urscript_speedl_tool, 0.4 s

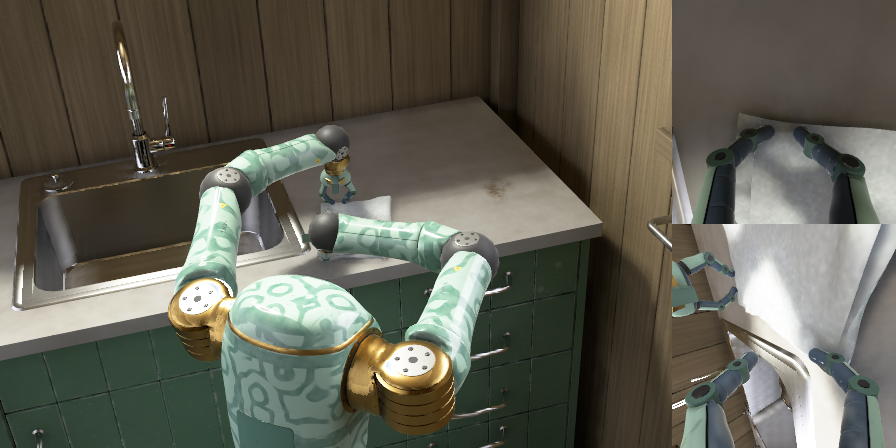R -91 916 1452, -12 58 81, 8 81 -57, 35, tips 0 -24 97, 0 23 97. L -63 931 1614, 0 92 39, 100 0 -1, 12, tips 0 12 97, 0 -11 97. Camera 1856, -4 52 85, 100 7 0

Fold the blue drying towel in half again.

speedl(in_tool([0.000, 0.000, 0.000, 0.00, 0.00, 0.00]), a=5) # right
rq_move(129) # right
set_thumb([0.000, 0.000, 0.000]) # right
set_index([0.000, 0.004, -0.002]) # right
speedl(in_tool([-0.002, 0.001, 0.003, 0.00, 0.00, 0.00]), a=5) # left
rq_move(248) # left
set_thumb([0.000, -0.012, 0.000]) # left
set_index([0.000, 0.014, -0.001]) # left
